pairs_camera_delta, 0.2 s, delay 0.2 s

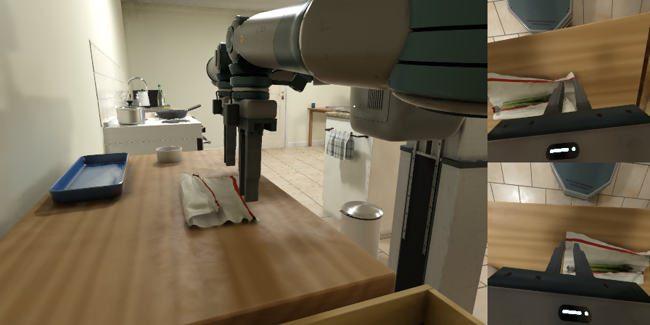R -38 -7 777, -2 97 23, 20 23 -95, 24. L 9 54 530, -2 97 22, 29 22 -93, 24. Base. Camera 235, -2 -97 -24

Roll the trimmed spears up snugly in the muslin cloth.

R: position x=+20 y=+20 z=+8 rotation rx=+1.7 ry=+3.2 rz=-4.4 | L: position x=+15 y=+18 z=+1 rotation rx=+1.7 ry=+0.3 rz=-4.9
